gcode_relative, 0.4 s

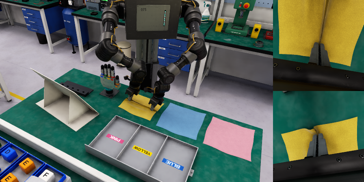R 353 -165 19, -16 -21 -97, -80 60 0, 2. L 463 -23 15, -16 -21 -97, -79 61 0, 3. Base. Camera 1497 -224 924, -80 7 -59, 8 100 1

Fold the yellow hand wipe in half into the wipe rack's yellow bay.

T1 G91 G1 X-0.2 Y0.2 Z25.0 A0.0 B0.0 C0.0 S0.0
T2 G91 G1 X0.0 Y1.1 Z27.4 A0.0 B0.0 C0.0 S1.1
